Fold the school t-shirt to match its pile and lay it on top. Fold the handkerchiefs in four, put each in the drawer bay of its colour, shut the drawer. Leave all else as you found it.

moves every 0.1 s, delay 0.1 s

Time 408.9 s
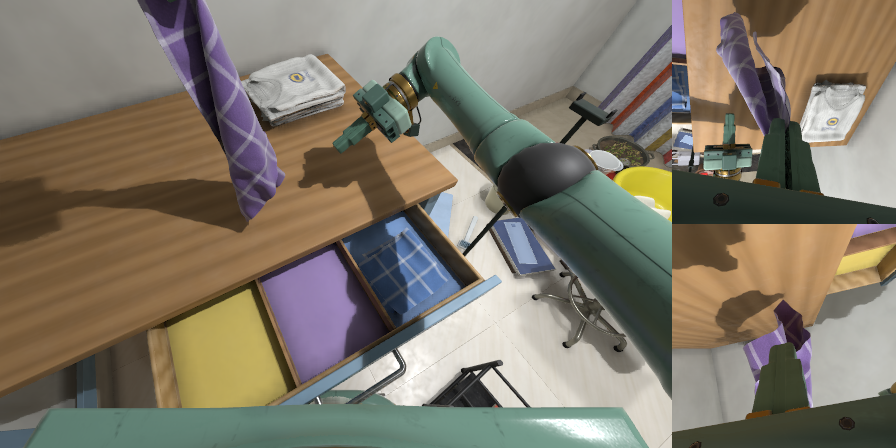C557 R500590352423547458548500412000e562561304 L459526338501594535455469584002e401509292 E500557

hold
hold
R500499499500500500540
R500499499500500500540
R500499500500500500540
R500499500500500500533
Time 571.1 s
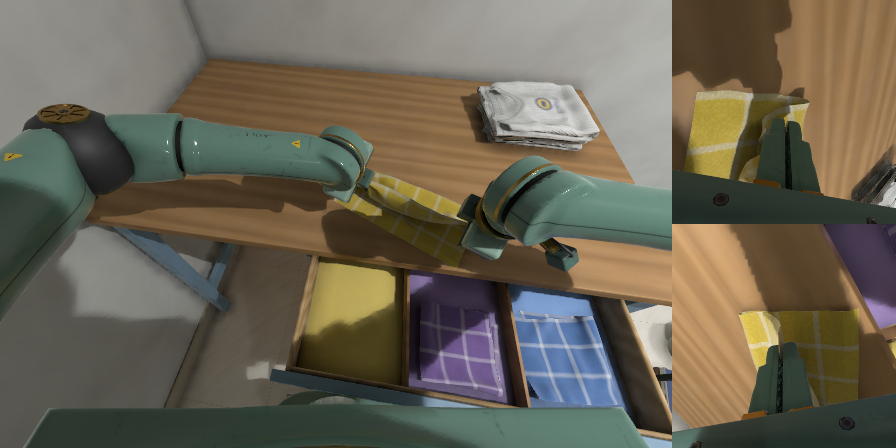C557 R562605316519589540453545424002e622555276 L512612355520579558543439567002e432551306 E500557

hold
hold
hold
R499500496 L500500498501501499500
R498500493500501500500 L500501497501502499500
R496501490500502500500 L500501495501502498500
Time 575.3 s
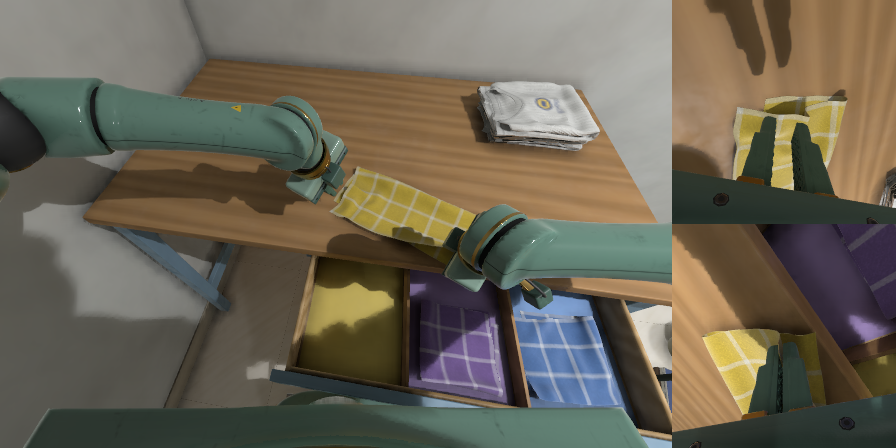C557 R559615308522589540449545427002e619562276 L500607343527590533552457574016e417539305 E500557

L498485501489501505500
L499488501492501503500
L500493500495501502500
hold
hold
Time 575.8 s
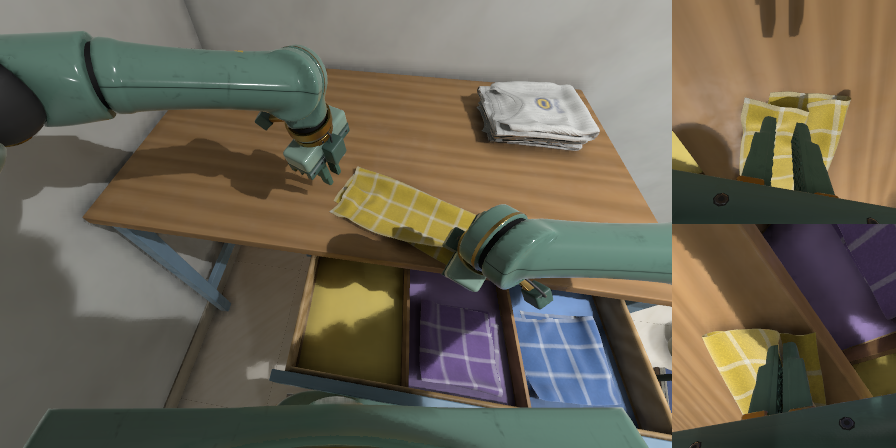C557 R559615308521589540449545427002e619562276 L499600344520596517556474579016e422533306 E500557

hold
L499500499500496500524
L499500498499493500500
L500501498497490501500
L500502498496488501500e507493501
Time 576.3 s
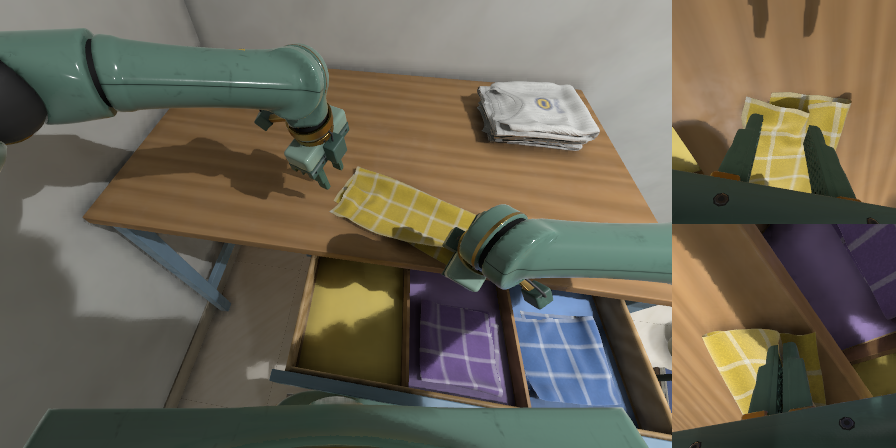C557 R559615308521589540449545427002e619562276 L498600343519597517552475582040e422532306 E500557

L500503497496485501500
L500503497496483501500
L501503497495482501500
L501503497495482501500
L500504497495482501500
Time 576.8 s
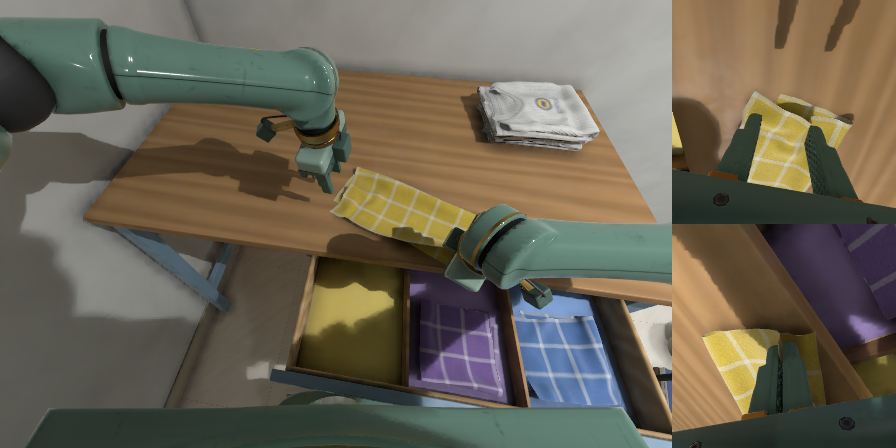C557 R559615308522589540449545427002e619562276 L499602342513598514527483595040e427530307 E500557

L501504497495482501500
L501504497495482501500
L501504497495483501500
L501504497495483501500
L501505497495482501500
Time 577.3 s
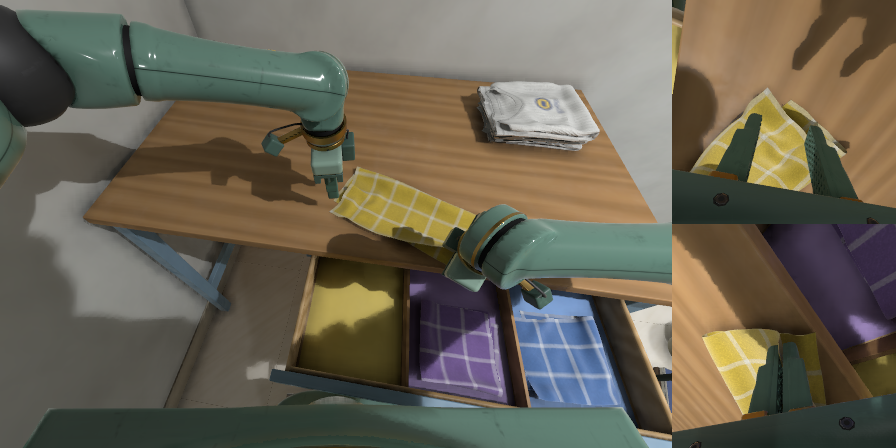C557 R559615308521589540449545427002e619562276 L499605341508599508495492600040e431529307 E500557

L501505497495482501500
L501505497495482501500
L500505497497483501500
L500505497499483500500e505495500
L501504497500484500500
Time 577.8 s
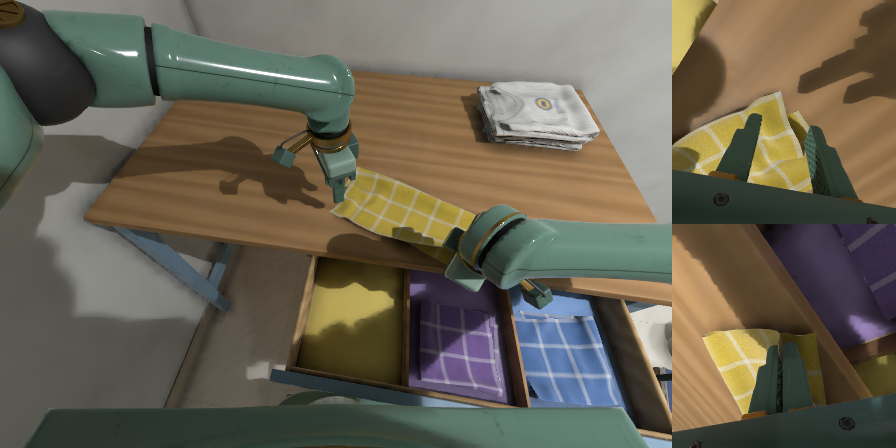C557 R559615308521589540449545427002e619562276 L499608340504600502463500593040e436529308 E500557

L501505497500484500500
L501506497500484501500
L502506497500484501500
L502506497500484500500
L501507498499483500500
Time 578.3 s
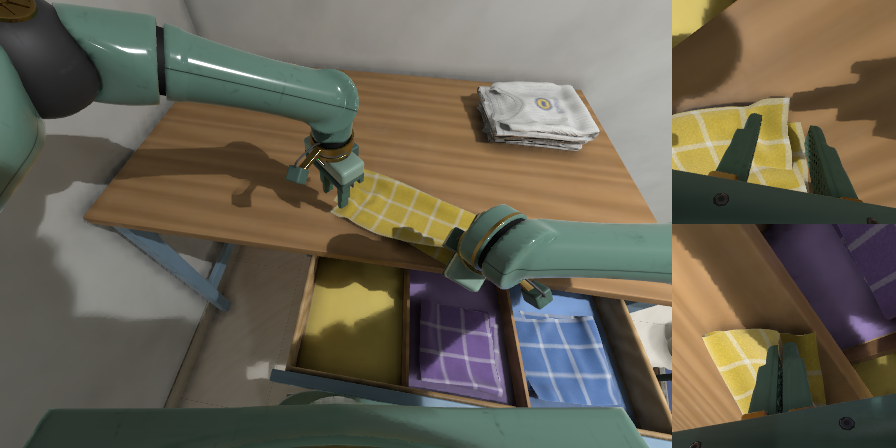C557 R559615308522589540449545427002e619562276 L500611338503600503437500577040e439527308 E500557

L500508498499483500500
L500508499500485500500
L501508499500491500500
L501510499
L500511500
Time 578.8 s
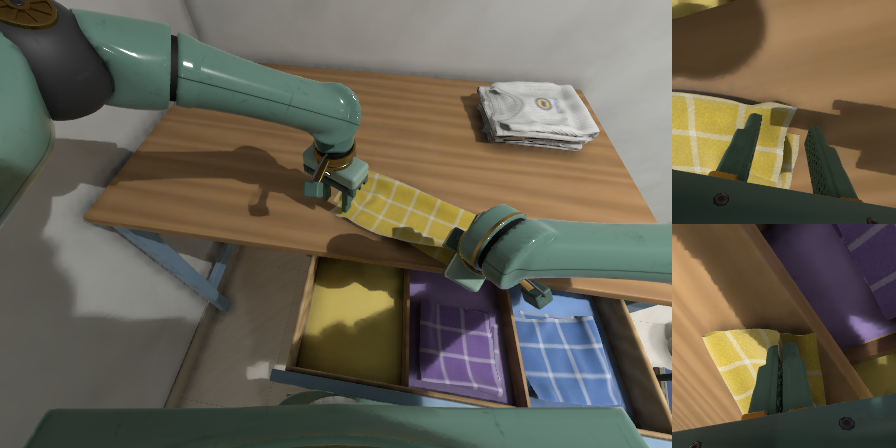C557 R559615308521589540449545427002e619562276 L500615338502600502418501558040e441528308 E500557

L499510500
L499509499
L500506499
L500503500
L500501500
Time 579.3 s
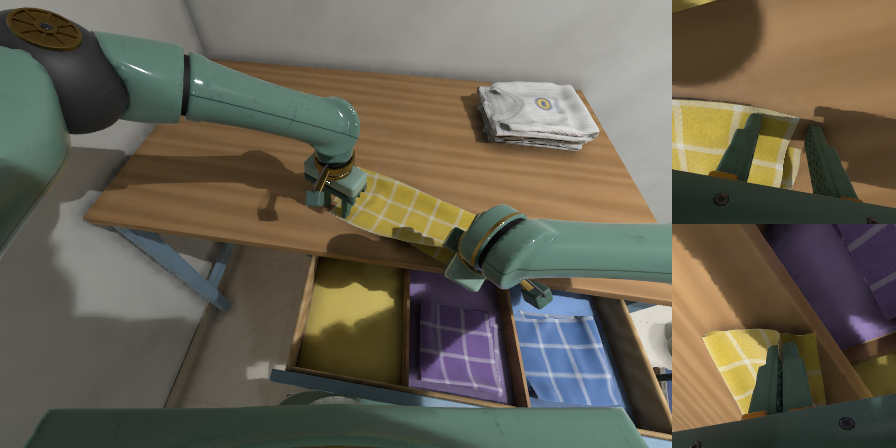C557 R559615308521589540449545427002e619562276 L500620338502600502418501558040e442531308 E500557

hold
hold
L500500499500500500497
L501501499
L501501499501500500497
L501501499
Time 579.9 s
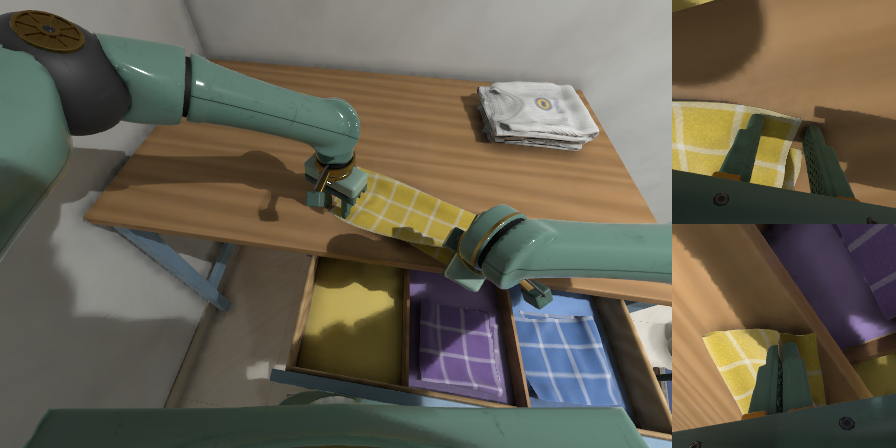C557 R559615309521589540449545427002e619562276 L501621338503600502418501558035e442532308 E500557

L501501499500500501497
hold
L500501499500500500497
hold
L501501499500500500497
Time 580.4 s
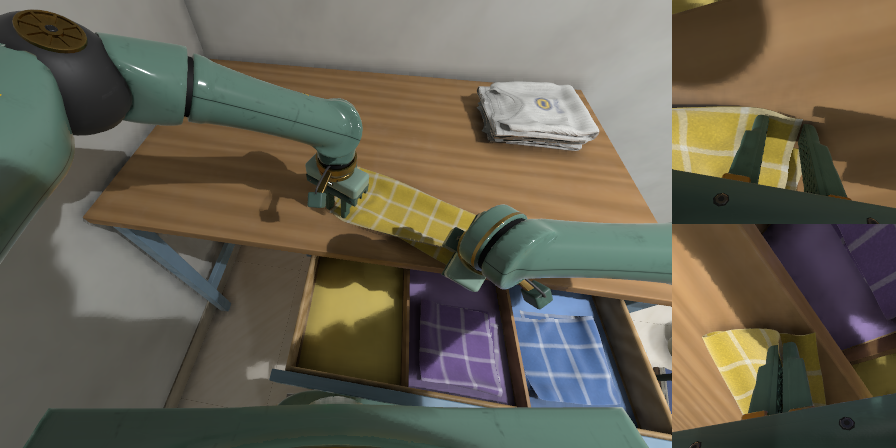C557 R559615308521589540449545427002e619562276 L501620337502600502418501558028e442532308 E500557

hold
L501501499500500500497
hold
L500501499501500500497
L501501498
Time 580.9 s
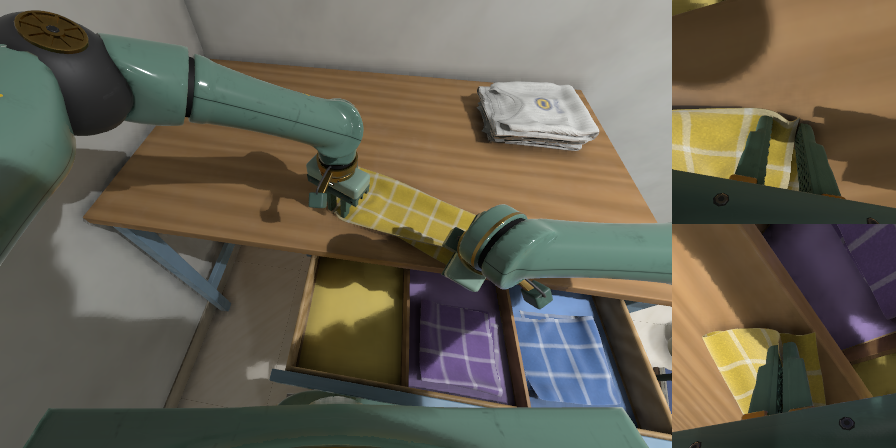C557 R559615309521589540449545427002e619562276 L502620337503600502418501558020e442532308 E500557

L500501498500500500497
L501501499
L500501499500500501497
L501501499
L501501499500500500497
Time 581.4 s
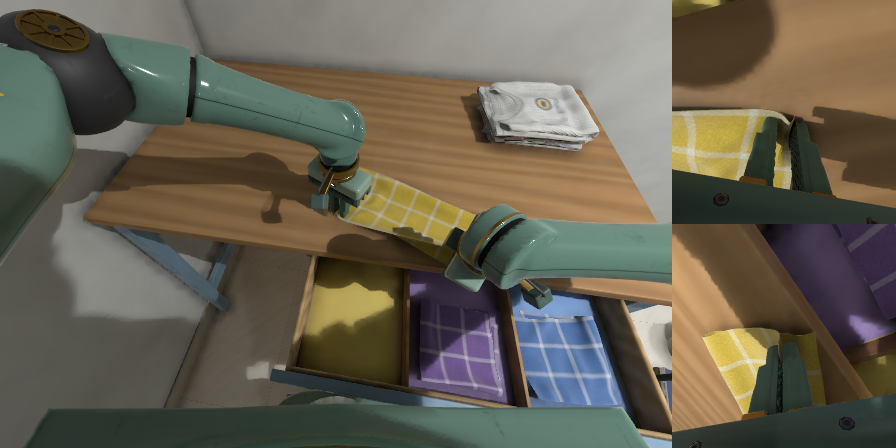C557 R559615309521589540449545427002e619562276 L502620336502600502418500558014e443532308 E500557

hold
L500501499500500500497
hold
L500501499501500501497
hold
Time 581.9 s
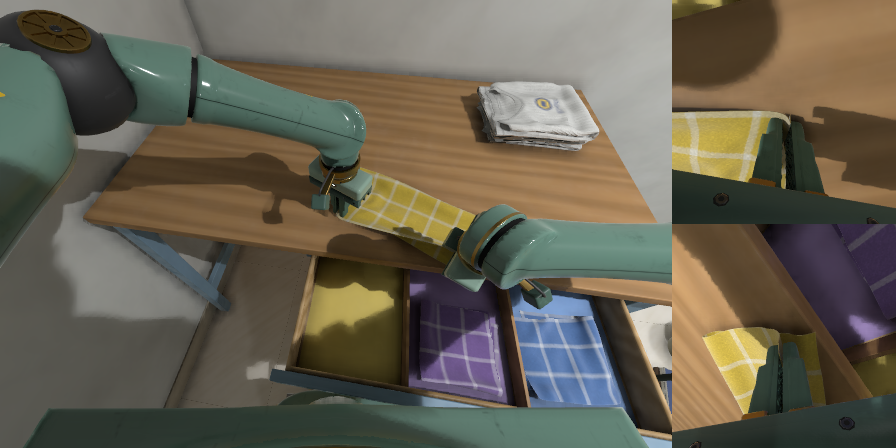C557 R559615309521589540449545427002e619562276 L503620336502600502418501557002e443532308 E500557

L500501499500500500500
hold
hold
L500501499500500500507
L500501499500500500490
R501498500 L500498500
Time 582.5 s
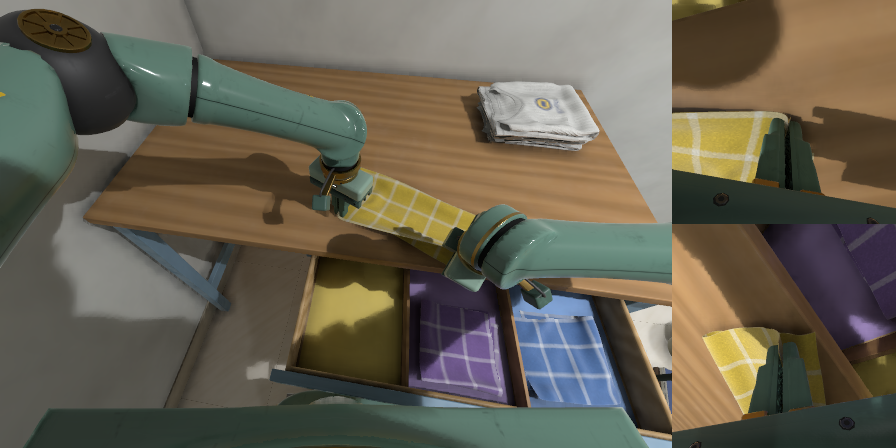C557 R559615309521589540449545427002e619562276 L503620336503600502418501557002e443531308 E500557

R501497500 L500494500
R501496500 L501489501500501499500e498490499
R500496500 L501486502
R500494500499500500500 L501484502500500499500
R500493501 L502483503
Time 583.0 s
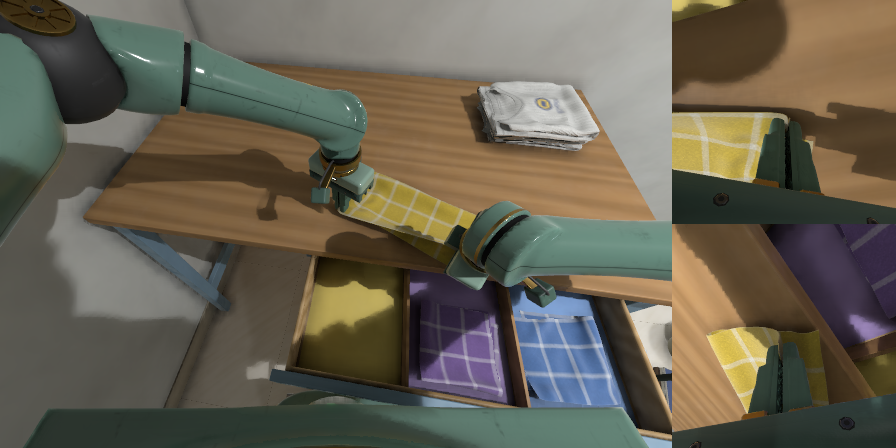C557 R559613309521589539449545426002e619561276 L503616337504600502418502558002e443528308 E500557

R501492502499500501500 L503482504500500498500
R501491502 L504481505500500497500
R502489502499500501500 L504479506
R502488504 L505479507501500498500
R504487505499500501500 L507480508501500497500
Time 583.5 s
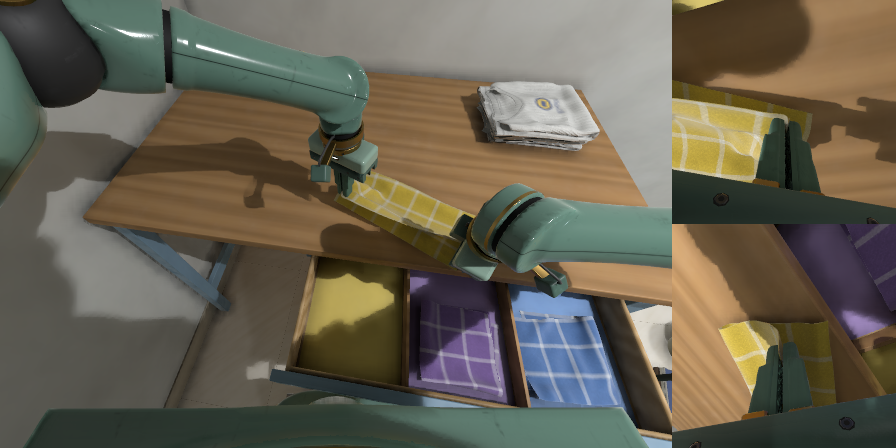C557 R560608310520590538449543426002e620558277 L505606339507600503418504558002e442524307 E500557

R505486506 L507480510501500497500
R506486506499501501500 L508480511501500497500
R506486507498501501500 L509481511502500497500
R506486508 L509482512
R505486508499500500500 L510483513501499497500
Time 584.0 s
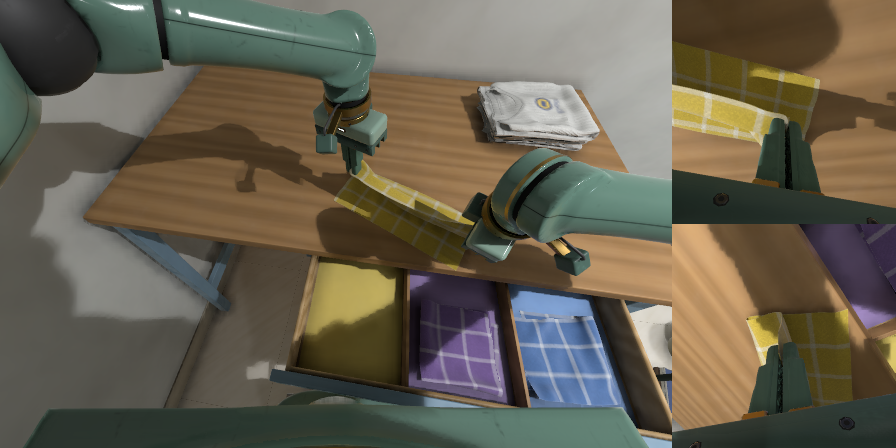C557 R563601314519592535447540425002e622553276 L509596345512599505419507558002e442521307 E500557

R506487509499500501500 L510485514502499497500
R507487510499500501500 L511486515503500497500
R508487511499500501500 L512487516503500496500
R509486512499500501500 L513488517503499496500
R509488514498500501500 L513489519503499496500
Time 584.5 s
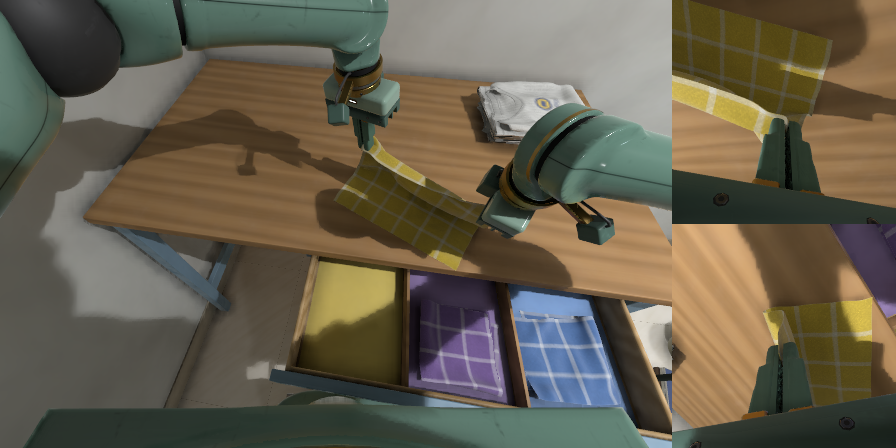C557 R566594319517593534447538424002e624548275 L515588353518598508419510557002e447521307 E500557

R510490514498500501500 L512491519504500496500
R510492513499500501500 L511494517504500496500
R509494512499500501500 L509497514504499496500
R507497511499500501500 L508501512
R507499509499500501500 L506506509502500498500
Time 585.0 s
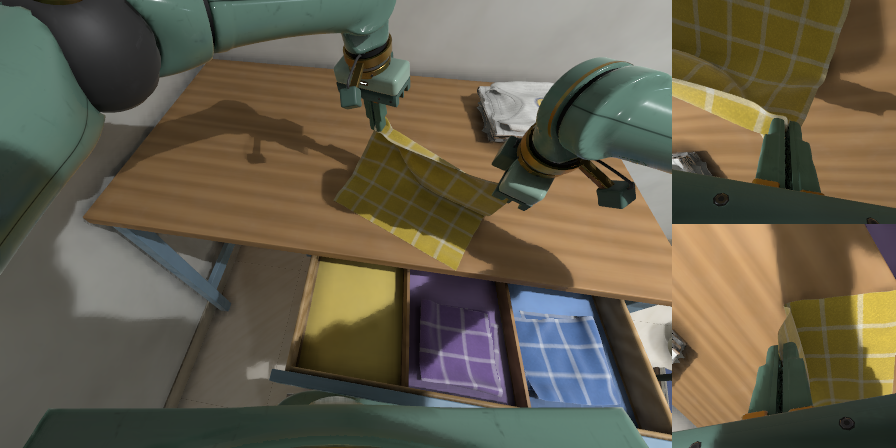C557 R571590326516594530447534423002e625546274 L521585362524596514419512557002e454524306 E500557

R506500508 L505510507
R505499507 L503512506
R503499505500500500500 L503512505
R503500503 L502510504
R501500502 L501505501501500500500
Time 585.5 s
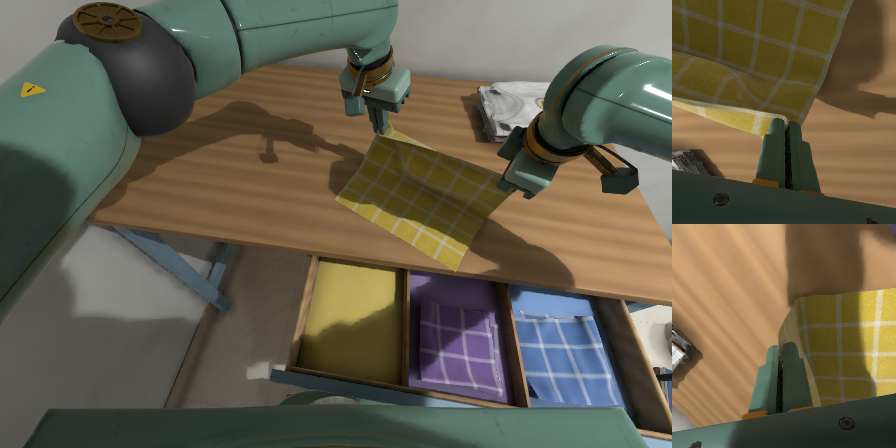C557 R574590330515594530446533422002e626546273 L523591366525596515419513557002e459530306 E500557

hold
hold
hold
hold
hold
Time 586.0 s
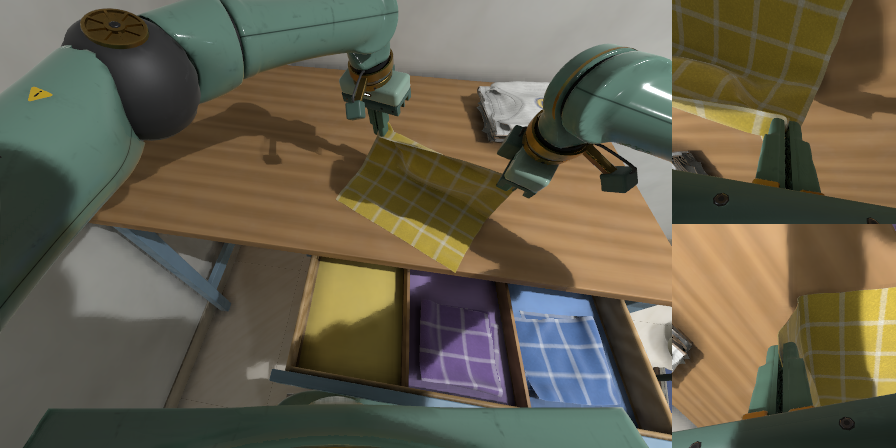C557 R574590331515594530446533422002e626546273 L523592366525595516419512557002e459531306 E500557

hold
R500499499499500501500
hold
R500499499500501500500 L500502499
R500499499 L500504498499501501500
R500499498500501500500 L500507497498501502500
R501499498500502500500 L500510496498502502500
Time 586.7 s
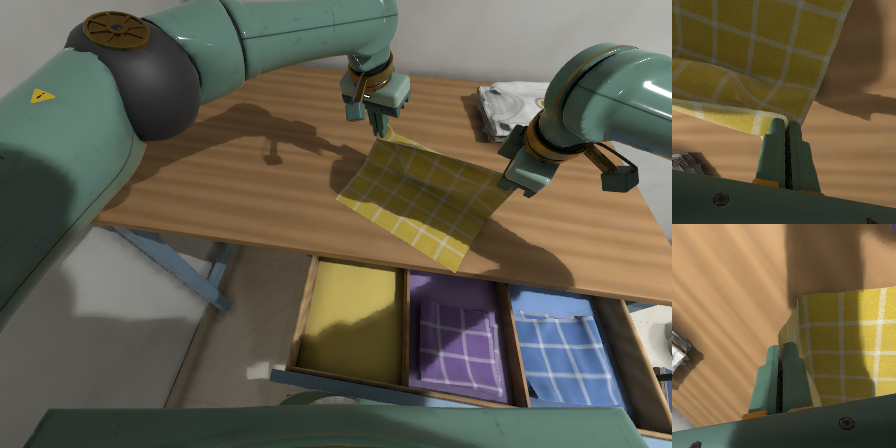C557 R574590331515595529446532423002e626546273 L523593366525596515419512558002e460532305 E500557

R501499498500502500500 L500512495498502502500
R500500499500502500500 L500512495498502503500
R500500499 L500511497498502503500
R500499499500501500500 L501510497498502502500
R500499499500501500500 L501506498
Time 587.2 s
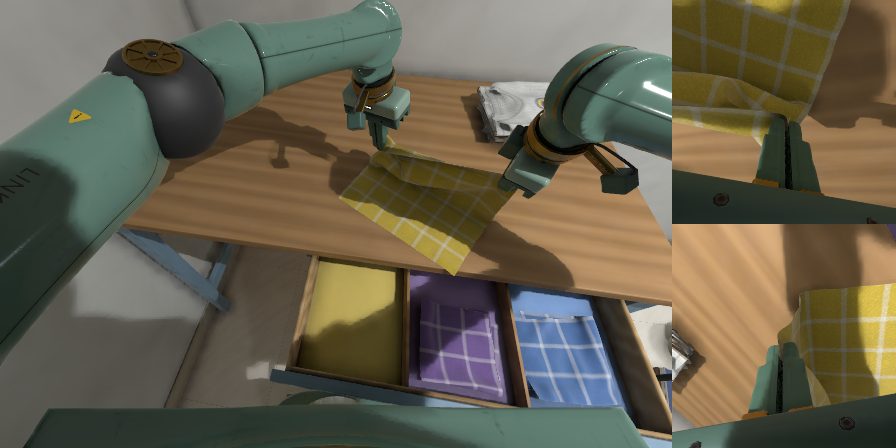C557 R575590330515595528443532424002e626546273 L523599364521597510421511560002e464536304 E500557

R500499499 L500502499500500501500
L499500499
hold
hold
hold
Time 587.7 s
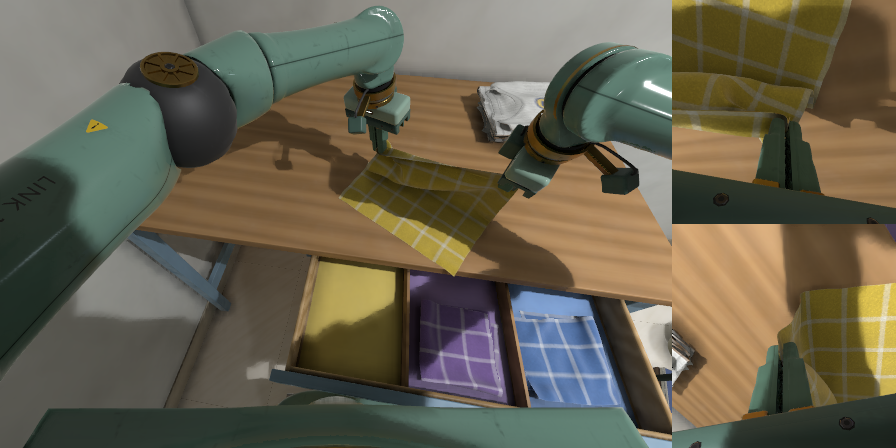C557 R575590330516595528443532425002e626546274 L523600364520598509421510561002e466537304 E500557

hold
hold
hold
hold
hold
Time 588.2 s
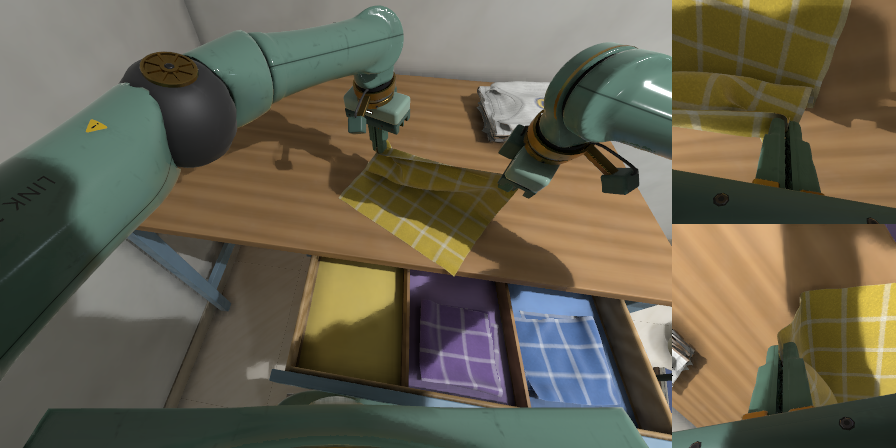C557 R575590330516595528443532425002e626546274 L523600364520598509421510561002e466537304 E500557

hold
R500499499500501500500 L502498503501501499500
R501499499500502500500 L505496506503502497500
R501500500500502500500 L508496508505502496500
R502500500500503500500 L508497510507502495500
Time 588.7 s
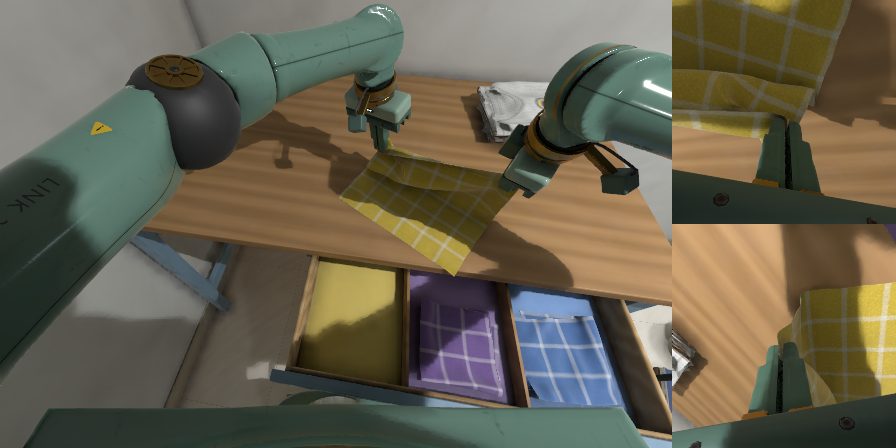C557 R575590330516595528442532425002e626546274 L525600365522597510422511562002e467538303 E500557

R502500500500503500500 L508498510507502495500e496498501
R502500500500503500500 L507499508506501495500e494497502
L507503506505500495500e494501501
R500501500 L506507505505500495500e494504502
R500501500 L505509503504500496500
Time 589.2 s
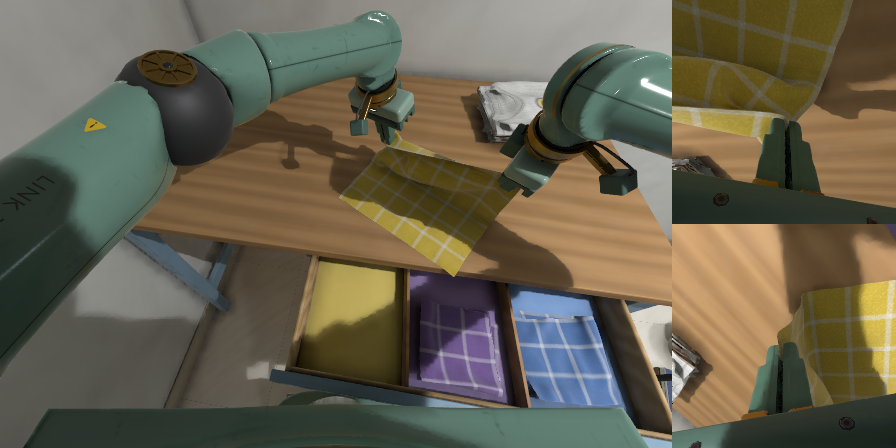C557 R576590330517595527438532428002e625545274 L529600370530593520425510565002e465537304 E500557

R501501500 L503509502503500498500
L502506501502500499500
hold
hold
hold
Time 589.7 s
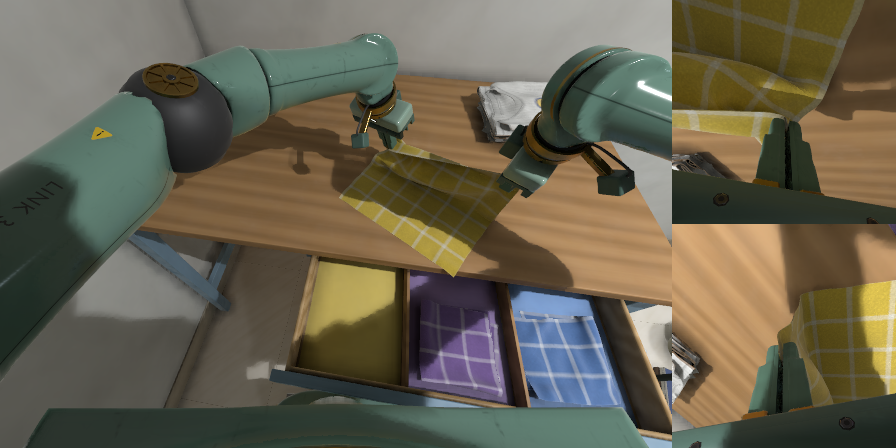C557 R576591330517595527438532428002e625546274 L530604371534591524425510565002e464540304 E500557

hold
R499498497 L497498496499500501500
R498496496501500500500 L494496492497500502500
R497495495 L492495489496500503500
R496494494501500499500 L491496487496501504500
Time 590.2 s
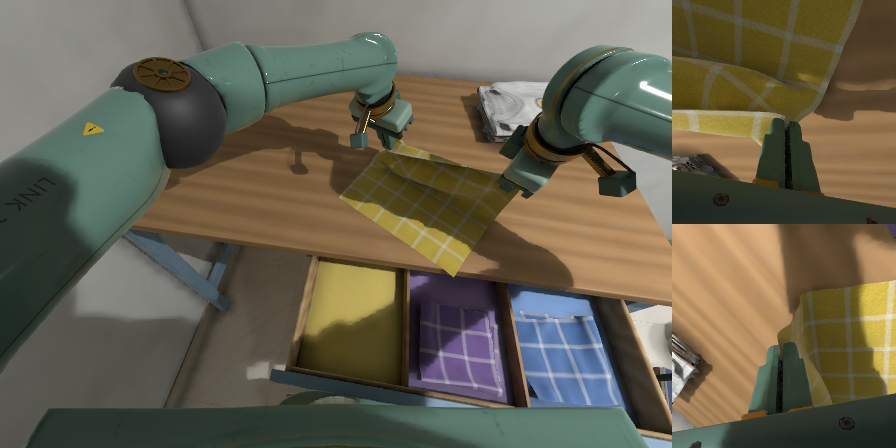C557 R576590330517595528439532428002e626546274 L529603369533592523425511565002e462538305 E500557

R495496492 L490498486495501505500
R494498491 L489498485494501506500
R493500489500500499500 L489499485495501506500
R492502488501500499500 L489501485496501506500
R490505486 L489503485496500506500
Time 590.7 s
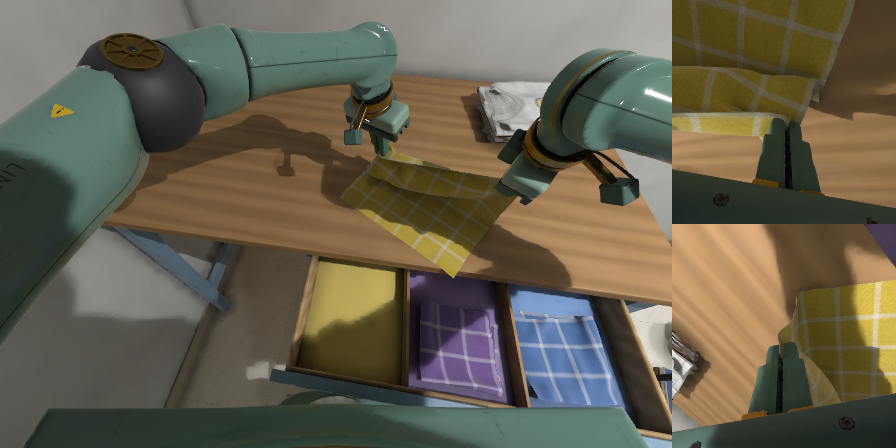C557 R573589326519594529439534428002e625545274 L524602362525596514425510565002e458535306 E500557

R490507486 L489504485496500506500
R490508486501500499500 L489506486497501505500e495494501
R490509486 L490506487497501504500
R491511487501500499500 L490506488497500504500
R492511488501500499500 L491507489497500504500
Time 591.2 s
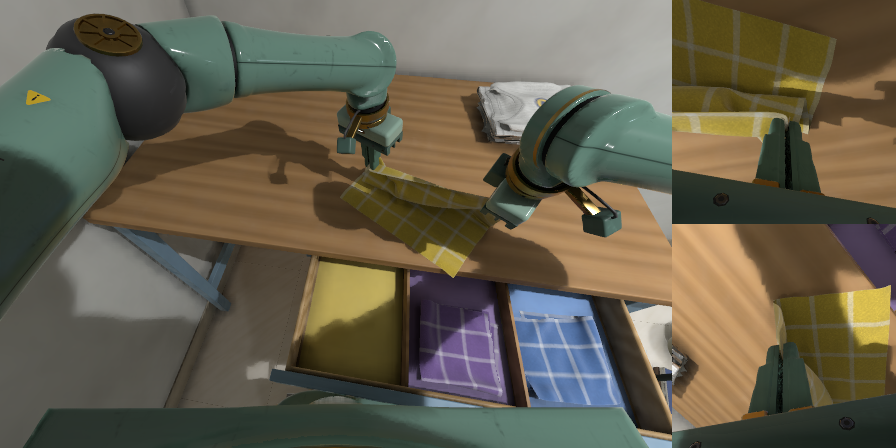C557 R568593319520593531440536429002e624546276 L519605355516598508425507566002e455532307 E500557

R493512488501500499500 L491508490497500504500
R493513488502500499500 L492509490497500503500
R493515488502500499500 L493510490498501503500
R493515489501500499500 L493510490499501503500
R493515490501500499500e494514503 L493510491500500503500
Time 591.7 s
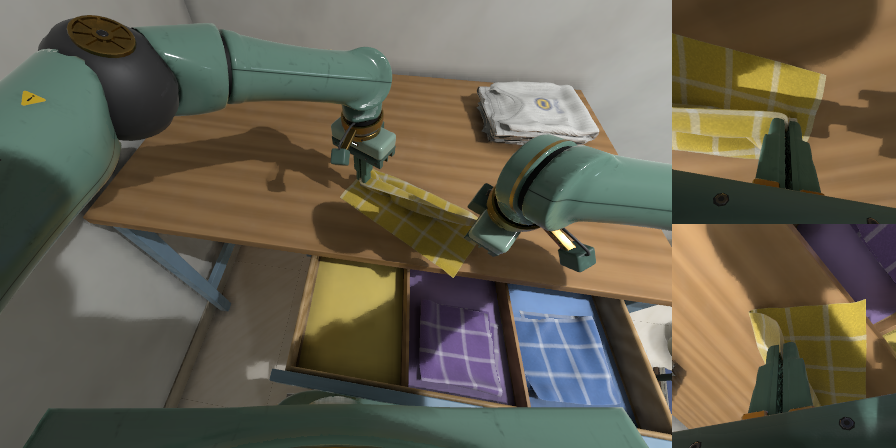C557 R564600313522592533440540430002e622550277 L514609350510599504424505565002e453532307 E500557

R493515490501500499500 L494510492500500503500
R494514491501500499500 L495509493499500503500
R495513492501500499500 L495508494
R495512493501500499500 L496507495500500502500
R495511493 L496506495
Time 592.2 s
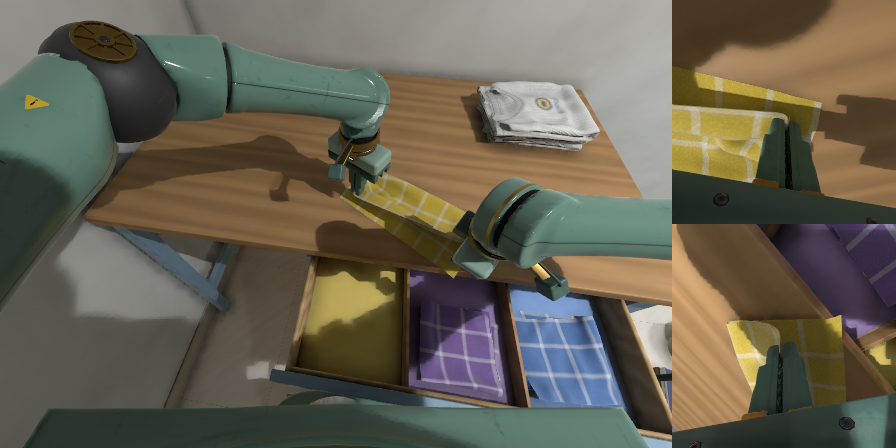C557 R561608308524591535441542431002e619556279 L511615346505600503424502565002e452533307 E500557

R496510494 L497506496500500501500
R496509495501500500500 L497505497
R497508496 L498504497499500501500
R498506496
L500501499
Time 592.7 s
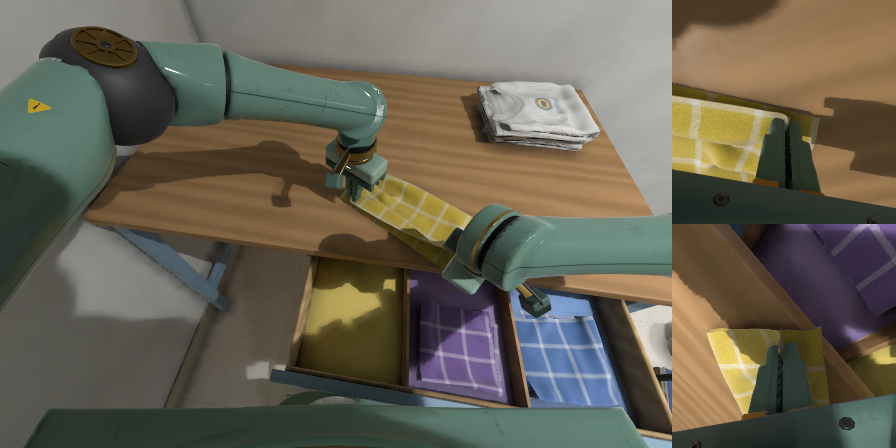C557 R558614305524590536441543431002e617560279 L510618344503600502424501565002e452534307 E500557

hold
hold
hold
R500498500 L500495499501500500500
R500495501 L500490499501500499500
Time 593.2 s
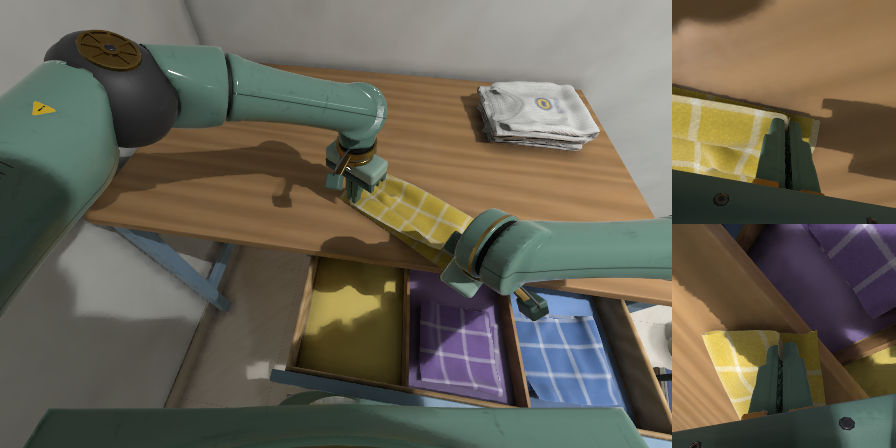C557 R558614305524590536441543431002e617561279 L510618344502600502424501565002e452535307 E500557

R501493501 L501486500501500498500e496488500
R501491501 L502484502500500498500
R502490502 L503482502500500498500
R502489503499500500500 L503481503501500497500
R502488504 L503480505501500497500
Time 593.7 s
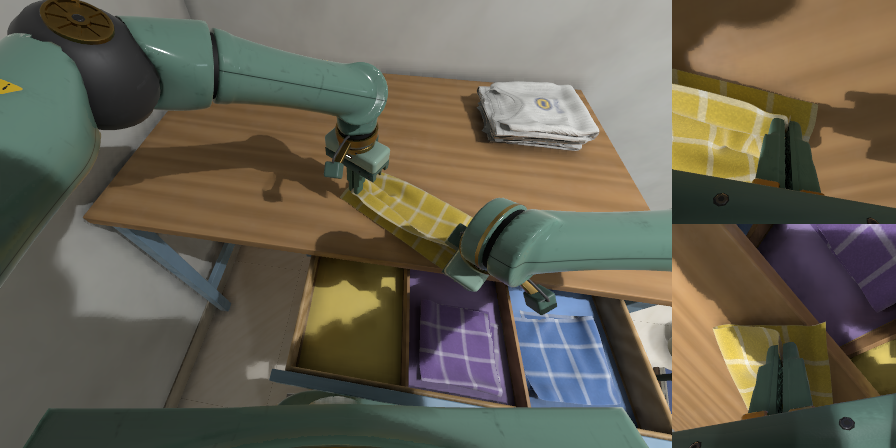C557 R559610306524590536441543431002e617559280 L511610344506600503424502565002e450530307 E500557

R502487506 L504480506501500497500
R504487507499500501500 L505480508501500497500
R505487507 L506479509502500496500
R505487507 L507480509502500496500
R504487508 L507482510502500496500
